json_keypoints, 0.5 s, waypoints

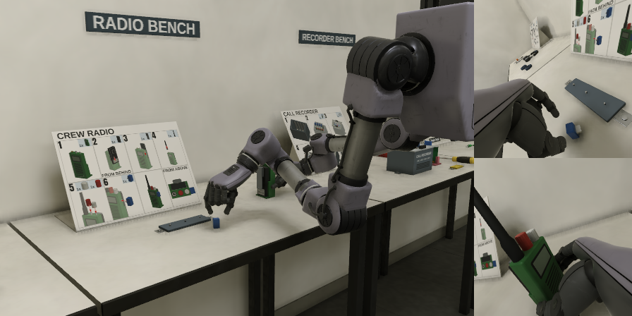R 678 104 843, -14 85 -50, 99 17 1, 54, tips 15 13 124, 24 82 125, 5 81 125, -12 43 55, -28 40 51. L 440 398 856, 7 12 -99, 5 -99 -12, 18, tips 15 -23 124, 22 -69 125, 5 -44 74, -11 -40 66, -27 -38 59. Base. Camera -640 875 1229, 88 -43 -19, -44 -90 -1
{"right": {"points": [694.7, 1.8, 903.2, 641.4, 97.9, 842.5, 714.2, 110.5, 843.4], "thumb": [15.1, 12.7, 124.2], "index": [23.7, 81.8, 125.4], "middle": [5.0, 81.5, 125.0], "ring": [-11.8, 42.7, 55.5], "little": [-27.7, 40.1, 50.8]}, "left": {"points": [431.9, 383.7, 974.8, 441.4, 379.3, 853.7, 439.4, 417.2, 858.2], "thumb": [14.7, -23.1, 124.2], "index": [22.5, -69.1, 125.4], "middle": [5.0, -43.6, 74.1], "ring": [-11.3, -40.1, 65.6], "little": [-27.0, -37.5, 59.1]}, "base": [0.0, 0.0, 0.000]}

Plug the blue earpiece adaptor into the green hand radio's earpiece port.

{"right": {"points": [694.1, 1.8, 902.4, 648.1, 99.2, 841.8, 706.1, 109.3, 842.5], "thumb": [17.8, 46.8, 116.2], "index": [25.7, 66.7, 123.4], "middle": [3.0, 63.4, 120.0], "ring": [-11.7, 42.8, 55.4], "little": [-27.5, 40.2, 50.8]}, "left": {"points": [440.6, 386.6, 938.7, 450.3, 382.1, 817.7, 448.6, 420.2, 822.2], "thumb": [14.9, -23.6, 124.2], "index": [22.8, -69.2, 125.4], "middle": [5.0, -43.7, 73.9], "ring": [-11.5, -40.0, 65.2], "little": [-27.3, -37.6, 58.9]}}
